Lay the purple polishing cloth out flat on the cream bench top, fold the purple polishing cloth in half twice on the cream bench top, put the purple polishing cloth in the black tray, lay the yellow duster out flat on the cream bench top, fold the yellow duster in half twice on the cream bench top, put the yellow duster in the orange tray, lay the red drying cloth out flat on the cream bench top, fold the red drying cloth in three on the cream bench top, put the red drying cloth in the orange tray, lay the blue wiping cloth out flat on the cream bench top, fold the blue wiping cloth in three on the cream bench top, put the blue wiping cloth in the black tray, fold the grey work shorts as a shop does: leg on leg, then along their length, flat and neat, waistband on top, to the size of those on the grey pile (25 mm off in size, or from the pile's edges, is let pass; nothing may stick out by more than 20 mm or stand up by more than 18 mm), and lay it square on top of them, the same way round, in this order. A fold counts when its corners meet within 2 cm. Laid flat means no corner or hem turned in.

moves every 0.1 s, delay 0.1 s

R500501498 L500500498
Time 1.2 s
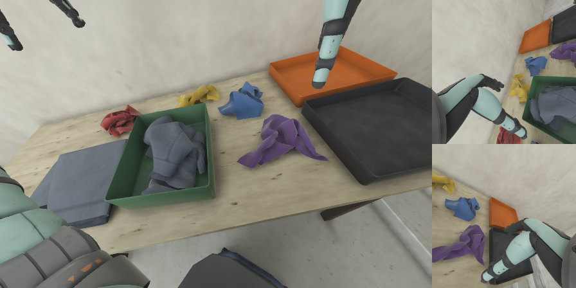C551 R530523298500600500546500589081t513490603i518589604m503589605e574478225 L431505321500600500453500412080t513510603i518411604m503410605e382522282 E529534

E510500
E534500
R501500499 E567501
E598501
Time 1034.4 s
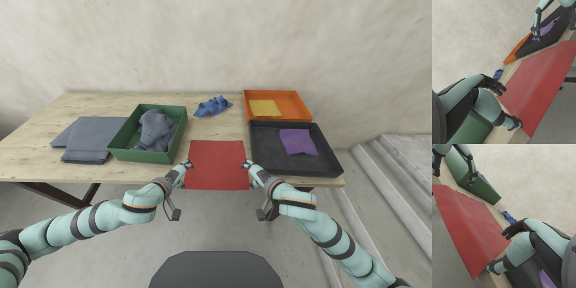C550 R529618311482591538463458583061t513502605i517576606m503576605e599615235 L473618312517590539464543417062t512498605i518424605m503424605e387597254 E500540

R503513488514499506500 L497513487514502494500e493507467
R502515487514499506500 L497516487514501493500
R501515487514499507500 L498516487514501493500
R501517488513499507500 L498517487514501494500
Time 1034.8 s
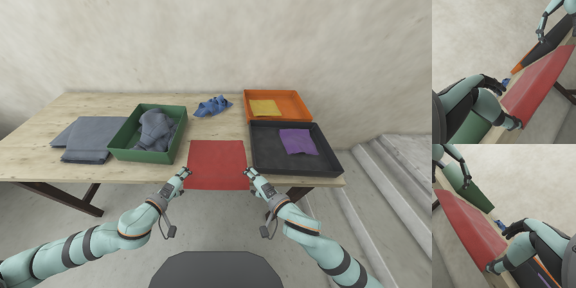C550 R530621307474579555466439571062t513502605i517576606m503576605e601614217 L472622307526579556467562429062t512498605i518424605m503424605e384599239 E500540

R502518488513500506500 L498517489513501494500
R501520493512500505500 L500520494511501494500e511513472
R500522499510500505500 L501522499510501495500
R500519502507500504500 L500519502508500496500
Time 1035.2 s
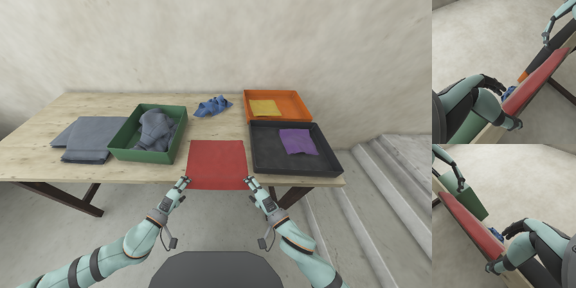C550 R530628304467565569471424558062t513502605i517576606m503576605e592615200 L472629304533564569472577442062t512498605i518424605m503424605e387605224 E500540

R499514501505500503500 L500514502505500498500
R500508500 L500508500503500499500
hold
R500502500 L500502500
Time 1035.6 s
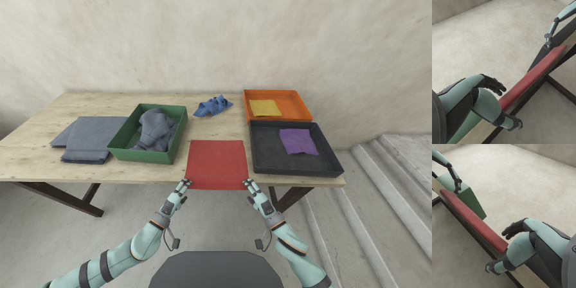C550 R530633304465559572474419553062t513502605i517576606m503576605e583617195 L472633304535558573474581448062t512498605i518424605m503424605e391608221 E500540

hold
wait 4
R500503500 L500503500
hold
hold
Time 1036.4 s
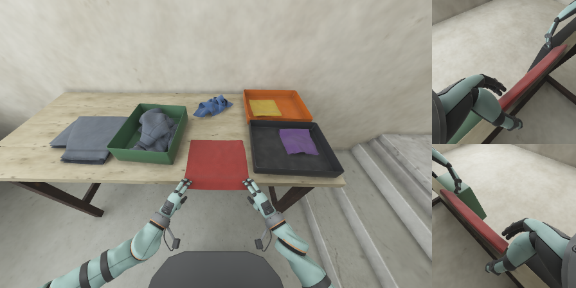C550 R530633304465559572474419553062t513502605i517576606m503576605e583617196 L472633304535558573474581448062t512498605i518424605m503424605e391608221 E500540

hold
R499502502 L502502501
R498502504 L503501504
R496502505501500500500 L504500506
R495502507 L505500507
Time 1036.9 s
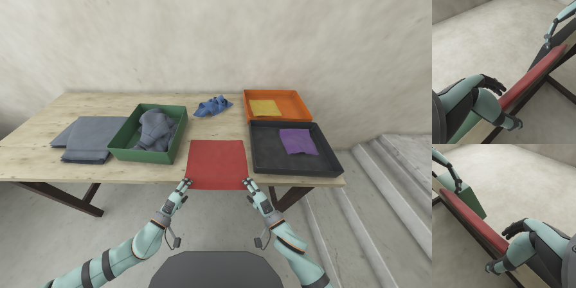C550 R529633306465559572474419553062t513502605i517576606m503576605e583618197 L473633305535558573474581448062t512498605i518424605m503424605e391609222 E500540

R495501508 L505500507
R494501508 L504500507
R495501508 L503499507
R496500509 L503498508
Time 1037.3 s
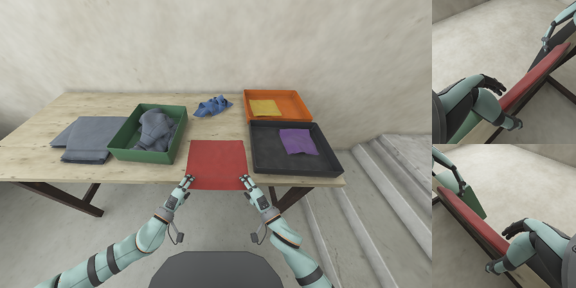C550 R527633309465559573474419553062t513502605i517576606m503576605e581620200 L475632309535558573474581448062t512498605i518424605m503424605e393611224 E500540

R498499509 L502498508
R500498508 L501498507
R501496504 L501495504
R501493500 L500492501
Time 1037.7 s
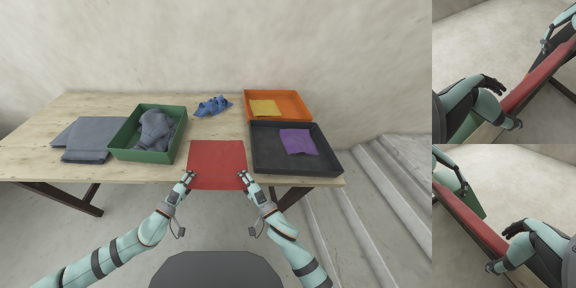C550 R526632313465559573474419553062t513502605i517576606m503576605e581621205 L476631312535558573474581448062t512498605i518424605m503424605e394611227 E500540

R501491499 L500491500
R500491499 L500491500
R500492499 L500492500
R501492499 L500493499
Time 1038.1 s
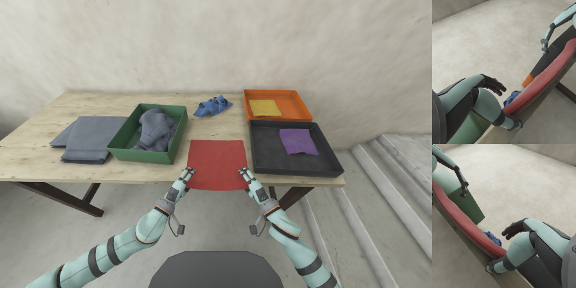C550 R526627313465559573474419553062t513502605i517576606m503576605e584620206 L476626313535558573474581448062t512498605i518424605m503424605e393610228 E500540

R501494500 L501494499
R500496500 L501496499
hold
R500501499
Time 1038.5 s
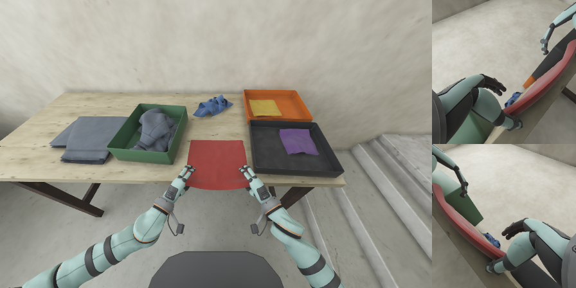C550 R526624313465559573474419553062t513502605i517576606m503576605e586620207 L476623313535558573474581448062t512498605i518424605m503424605e392610228 E500540

hold
hold
R501506498t500503500i500499500m500497500 L499505498i500503500m500503500
R501510497t500508500i500493500m500492500 L499509497499500500500t501494500i500508500m500508500
R500510497t500512500i500490500m500488500 L499511497t501490500i500512500m500512500
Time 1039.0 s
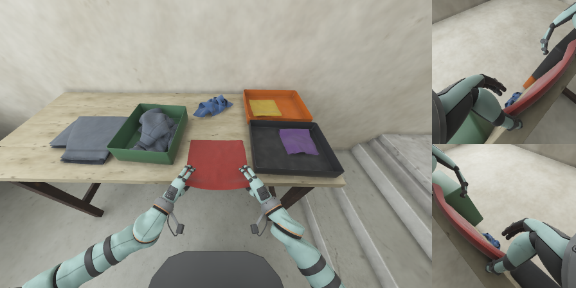C550 R526624313465559573474419553061t513502605i517576606m503576605e586620206 L476623312535558573474581448061t512498605i518425605m503424605e392610228 E500540

R500510497t500511500i500490500m500488500 L499511497t500491500i500512500m500512500
R501510497t500511500i500489500m500489500 L499511497t500491500i500511500m500511500
R501510497499500499500t500508500i500495500m500495500 L499511497t500491500i500505500m500506500e500499498
R500509497t500503500i500494500m500497500 L498511497t500497500m500501500
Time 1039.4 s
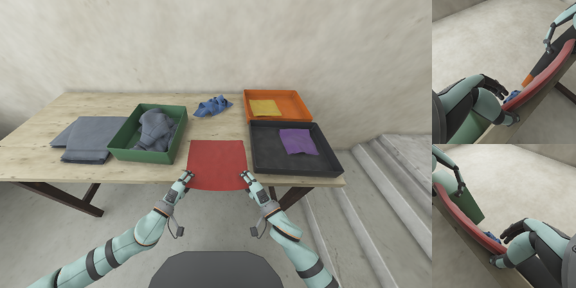C550 R527628312465559573474419553035t513515605i517564606m503561605e584620204 L475627311535559573474581447037t513488605i518439605m503439606e393610226 E500540

R501509497t500499500i500498500 L498510497t500497499i500505499m500504499
R501507498t500503499i500495499m500497500 L499507497t500498500i500501500m500501500
Rt500502500i500499500m500499500 Lt500497500i500501500m500501500
Rt500503500i500497500 Lt500493499i500503500m500502500
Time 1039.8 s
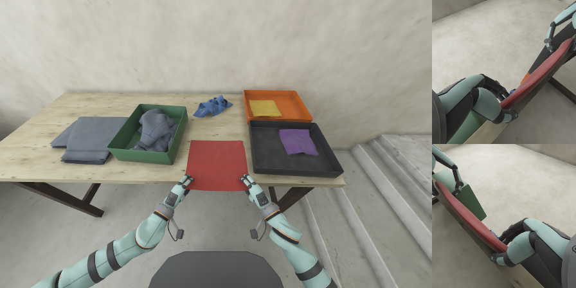C550 R527631311465560572473420553027t513519605i517558606m503558605e583620203 L475631310535559573474581447027t513483605i518443605m503443605e393611225 E500540

Rt500506499i500495499m500498499 Lt501489498i499507499m500504499
Rt500508498i500493498m500496499 Lm500505499
R501502498t500504499i500495499m500497500 L499502499t500496499i500504499
R501502495t500500501i500498500m500499500 L498503496t499500500
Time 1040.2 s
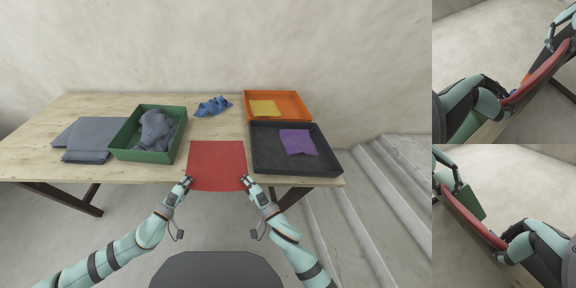C550 R527631311465559572473420553018t513525604i517555605m503556605e583620203 L475631310535559573474581447016t514474603i517446605m503445605e393611225 E500540

R502503493500500501500t500498501 L497503494t499502501
R503503493m500499500 L496503494500500501500t500503501i500502500
R502503495i500497500 L497503495
L499503498500500500500m500502500
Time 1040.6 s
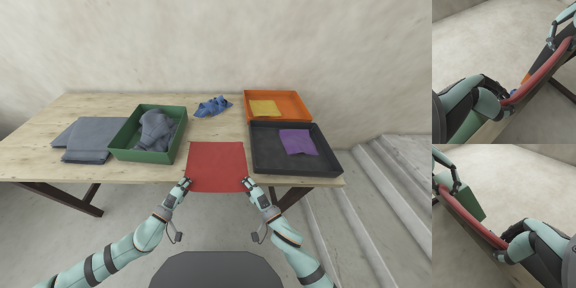C550 R528631309464559572474419553018t513525604i517555605m503556605e583619200 L473631308535559573474581447016t513475604i518446605m503445605e392610223 E500540

R501503499 Lt500501500
hold
hold
R500501501t500503499i500495498m500496499 L500501500t500496499i500503499m500504499
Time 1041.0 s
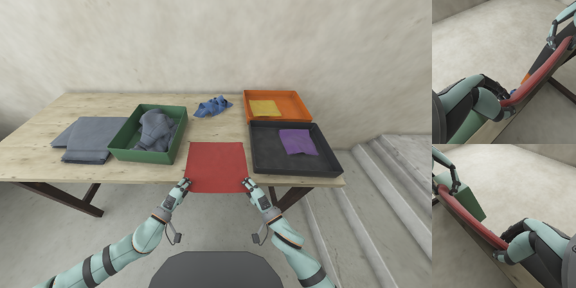C550 R528631308464559573474419553019t513524604i517555606m503557606e583619200 L473631308535559573474581447018t513476604i518447605m503445606e392610223 E500540

R500500501t500507498i500492498m500495499 L500500501t500492498i500506498m500505498
R500499501t501509498i500492498m500495499 L500499502t501491498i500506498m500505498
R500499500m500496499 L500499501
R500499500t500505499i500495498m500497499 L501499501t500496499i499503499
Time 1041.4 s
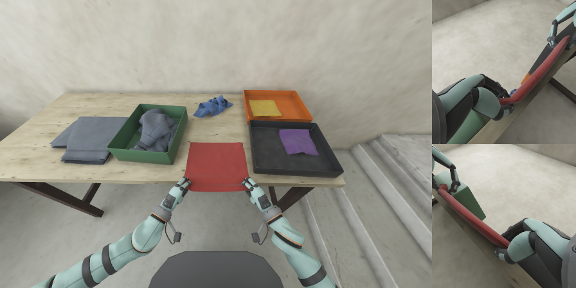C550 R528630308465559572474419553007t513531603i518549605m504552605e583619200 L473630308535559573474581447006t513469602i518452604m503449604e392609223 E500540

R500499500t500504499i500495499m500497500 L501499501t500497499m500502500
Rm500498500 Li500503499
Rt500504499m500498500 Lt500497499
R500502500t500505499i499496499m500497499 Li500504500
Ri499495498 Lm500502500
Lt500496499
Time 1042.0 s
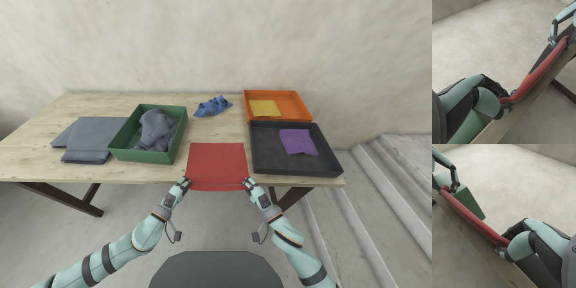C550 R528629309465559572474419553003t513533603i517546604m504549605e584619201 L473629309535559573474581447004t514468602i518453604m503451604e392609224 E500540

Rt500506498m500497499 Li500504499m500502500
Lt500495499m500502500
Li500505498
Lt500494498m501503499
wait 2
R501499501499500499500 L500498500499500500500
R501495503497500498500 L501493501497500501500
R502490505495500497500 L501489504495500502500
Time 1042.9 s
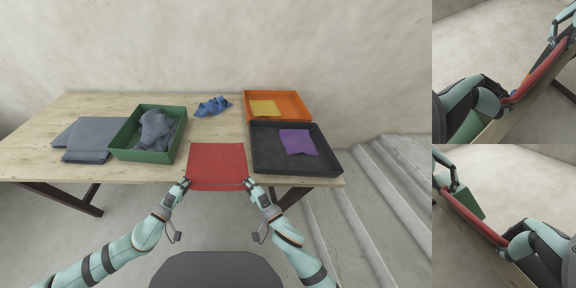C550 R528629309465560572474420554002t513533603i517546604m503549604e585619201 L473628309535559572474580447003t514469603i518454604m504453605e392609224 E500540

R502487507493500496500e530494527 L501487506494500503500
R501487509491500496500 L501487509492499504500
R500487512490501495500 L501488511489499505500
R500487513489501494500 L501488513488499506500
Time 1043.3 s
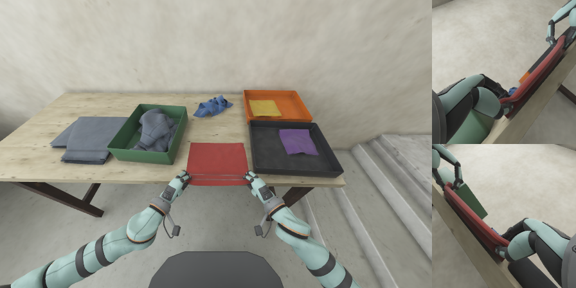C550 R528623312468569565469427562001t513534603i517546604m503547604e596617213 L474622311532568567471574439002t514468603i518453604m504453605e388606232 E500540

R500488512488501494500 L501489513488499506500
R500489512488501495500 L500490513488499505500
R499490513488502495500 L500490514488498505500
R500492515488504494500 L500492515487497505500e505487535
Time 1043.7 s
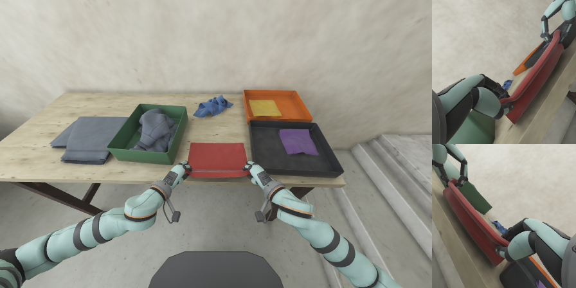C550 R528618317475582552465442574001t513533603i517546604m503547604e602614230 L474617317525581553466559427002t514468603i518454604m504453605e387600247 E500540

R500493516487505494500 L501494515487496505500
R499493517487505495500 L501494515487495506500
R500494517487505495500e485494539 L501493515486495506500
R500493516487505494500i500495499 L501493516487495505500
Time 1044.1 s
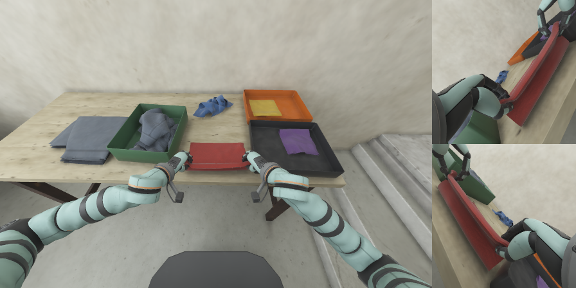C550 R528614324485592537466461585001t513533603i517546604m503547604e597613247 L474614324515591538467541415002t514468603i518454604m504453605e390596261 E500540

R499494516487505495500 L500495516487495504500
R499498517488506496500 L500499516487494504500
R499502517488508496500i500494498m500498500 L500502517488492503500
R500503518488508497500 L501504518488492503500e516491522
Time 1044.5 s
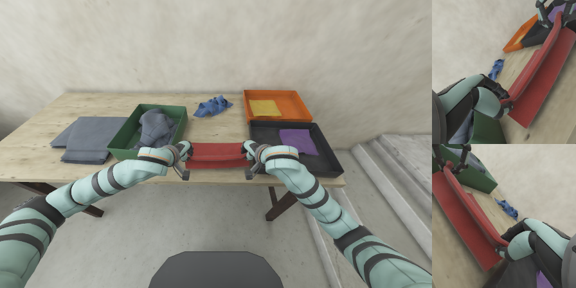C550 R528613331494598519472481594001t513533603i517546605m503547604e589611262 L474612331506598519472520406002t514468603i518454604m504453605e397592273 E500540

R501504518489508497500t500506498 L501504518488492503500
R501505518489509497500m500498499 L501504518489492502500
R501505517488509498500t500507498 L500504517489492502500
R500507516489509498500 L500506516489491502500
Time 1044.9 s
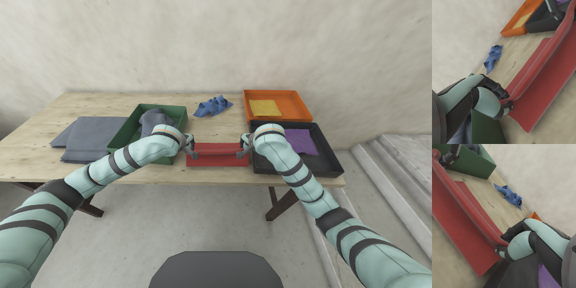C550 R528614339500600500484500599001t513533603i518545605m503547605e579608272 L474614339501600501484501401002t514468603i518454604m504453605e404588282 E500540

R500509515490509499500 L500509515489491501500
R500511514489509499500 L499511513489490501500
R500512513489510499500 L499512511489490501500
R501512512490510500500 L500513512489491500500
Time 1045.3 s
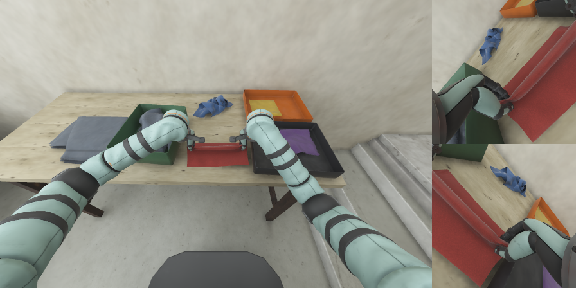C550 R528618345501598482498518598000t513533603i518545605m503547605e571604279 L474618345500599483499483401002t514468603i518454604m504453605e412585288 E500540

R501511512490509501500 L501512512490491499500
R500509509491507501500m500497499 L500509510492493499500
R501507506494505500500 L500506507494495500500
R500503503 L500504503497498500500
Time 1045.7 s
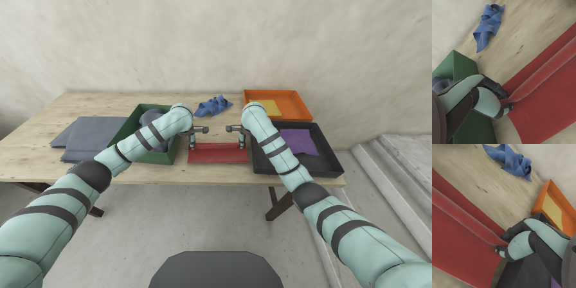C550 R528623350497594466511534593001t513533603i518545605m503547605e565599284 L474623350504594467511467406002t514468603i518454604m504453605e419584291 E500540

R500501500i499494498
hold
R500500499500500500500
Rt501508497i500494498
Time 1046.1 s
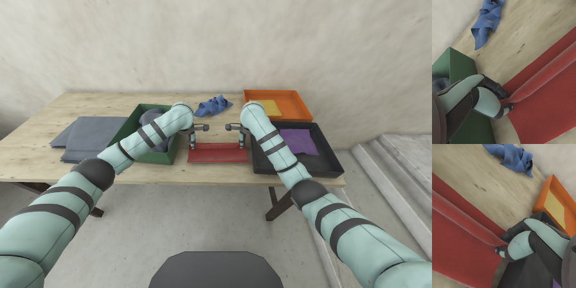C550 R528623351496593464512536593000t513533603i517545605m503547605e564598285 L474624351505593465512464407002t514468603i518454604m504453605e421583292 E500540

hold
hold
hold
R501500498 L500499498
hold
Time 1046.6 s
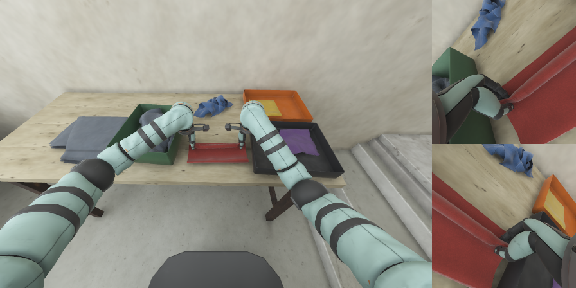C550 R528623351496593464513536592000t513532604i518544605m503546605e564598286 L474623351505594465512465407002t514468603i518454604m504453605e421583292 E500540

R500500499
R500500499
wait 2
R501500500499501500500 L499500500498498500500
R501500501497502501500 L499500502497497499500
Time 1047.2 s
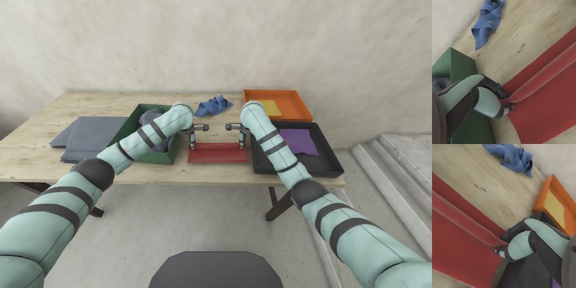C550 R528623351496593464513536592000t513532604i518544605m503546605e564598285 L474623351505593465513464408002t514468603i518454604m504453605e421583292 E500540

R501501502495504502500 L499501505496497499500
R501501503494505502500 L498501506494496499500
R502501503494505501500 L498500506493495499500
R502501503494505501500 L499500505494494499500
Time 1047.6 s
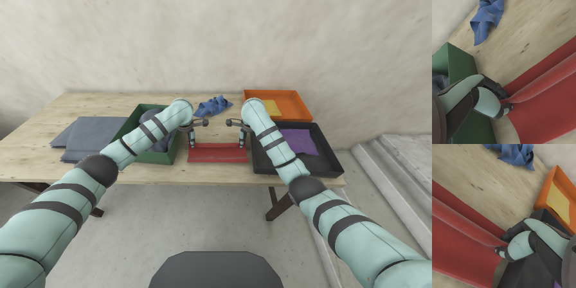C550 R528623352491590457517544588000t513532604i518544605m503546605e562596287 L474623353509590457517456412002t514469603i518454604m504453605e423581294 E500540

R502501503494505502500 L498500505494494499500
R501501503494505501500 L498500505494495499500
R501501502495504501500 L498501503495497499500
R502500502497503501500 L498500502497498499500
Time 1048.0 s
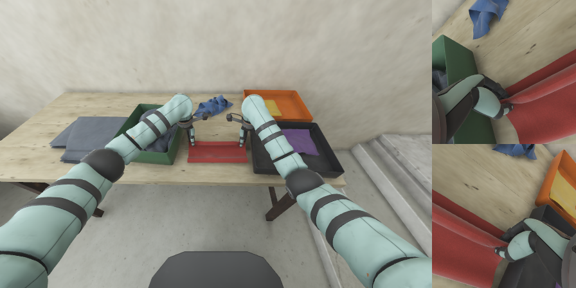C550 R528623353486585449523553582001t513532604i518544605m503546605e560592290 L473623355515585450523448418002t514469603i518454604m504453605e428578296 E500540

R502500500498502500500 L499500500498498500500
R501500499
hold
hold
R501500501501500500500t500506498i500496498m501499499 L499500501501500500500t500495499i499503499m500501499
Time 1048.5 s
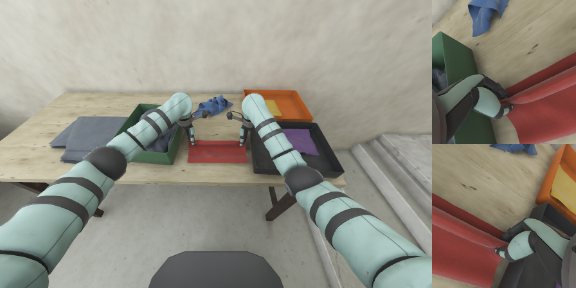C550 R528623354484583447524555580001t513532604i518544605m503546605e559590292 L473623356516584447525445420002t514469603i518454604m504453604e430577297 E500540

R501499504t500498500i500504500m500505500 L500500503t499503501i500496501m499495501
R501499505t500489501i500513501m500512501 L501500504501501500500t499510501i500488501m499489501
R501499505t499486501i500515501m500513501 L500500503t499513501i500486501m500487501
L500501501m500491500
